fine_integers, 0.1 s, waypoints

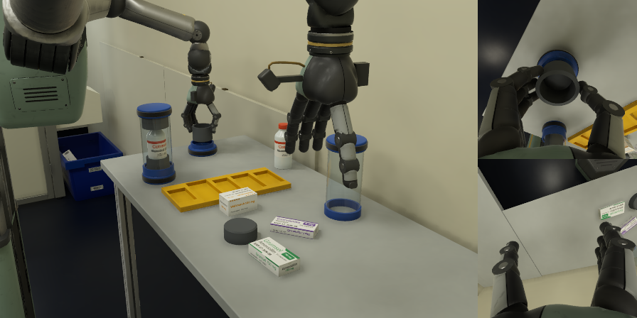R 442 -504 326, 0 0 -100, 0 100 0, 126, tips 0 -75 145, 23 74 147, 0 74 147, -23 74 147. L 488 509 89, 0 0 -100, 72 -69 0, 61, tips 0 41 145, 23 -30 146, 0 -38 147, -23 -33 146. Base. Camera 129 -1132 574, 27 90 -34, 96 -29 -1
44192,-50444,32636,5,-31397,-13,12610,0,-7531,14509,2303,7362,14674,0,7362,14674,-2303,7362,14674,48805,50867,8857,-28899,-12278,-32,6134,0,4078,14468,2303,-3033,14617,0,-3826,14667,-2303,-3270,14627,0,0,0

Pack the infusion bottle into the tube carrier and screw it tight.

44225,-50467,32618,3,-31405,-16,12610,0,-7528,14510,2303,7360,14675,0,7360,14675,-2303,7360,14675,48812,50821,8866,-28928,-12159,25,4732,0,2606,14224,2303,-2454,14530,0,-2571,14493,-2303,-2356,14462,-1,1,-4
